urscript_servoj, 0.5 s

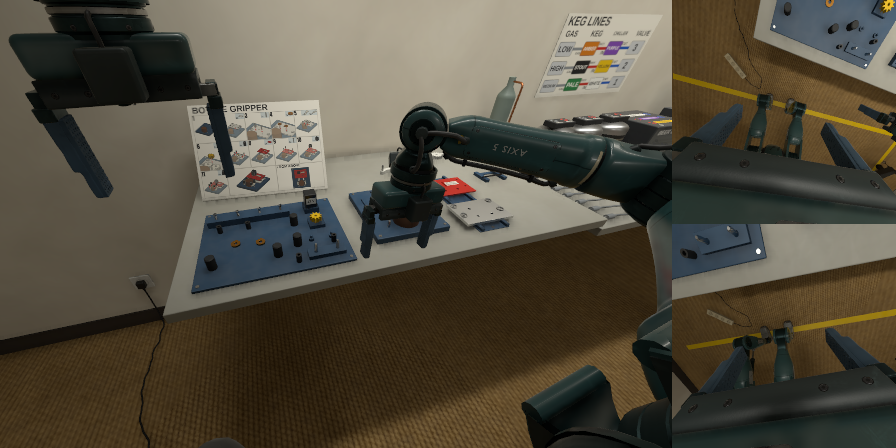R joints 96 64 -87 112 -79 94 -129, 409 -268 963, -4 10 -99, -4 -99 -9, 110. L joints 132 17 -101 83 -51 97 -115, 415 39 1160, 0 0 -100, 0 -100 0, 110. Torso joints 342. Base. Head -22 37. Camera 110 -32 1284, 74 -30 -60, -37 -93 0
servoj([1.6780, 1.1092, -1.5266, 1.9464, -1.3777, 1.6392, -2.2479]) # right
rq_move(0) # right
servoj([2.3037, 0.2988, -1.7546, 1.4573, -0.8842, 1.7005, -2.0011]) # left
rq_move(0) # left
set_torso([0.342])
set_base([0.000, 0.000, 0.0000])
set_head([-0.3787, 0.6421])

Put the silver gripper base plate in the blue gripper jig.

servoj([1.8132, 1.0547, -1.6598, 1.9539, -1.4187, 1.6296, -2.2493]) # right
servoj([2.3024, 0.3000, -1.7553, 1.4613, -0.8852, 1.6973, -2.0001]) # left
set_torso([0.344])
